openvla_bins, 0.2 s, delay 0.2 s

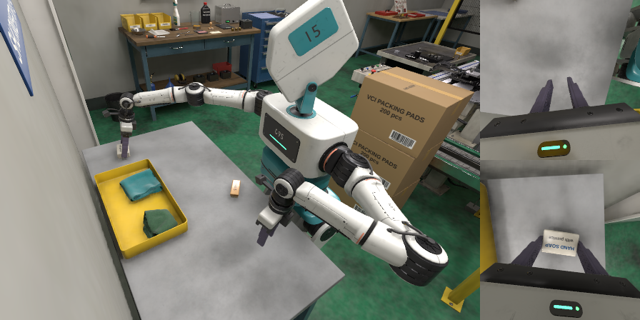R -570 -51 1294, -29 80 52, -37 -59 72, 84. L 81 243 835, -16 72 68, 64 -45 62, 38. Base. Camera 1636, 6 -78 -62

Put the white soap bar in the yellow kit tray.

132 115 110 128 128 128 142 128 128 128 128 128 128 75 128 128 128
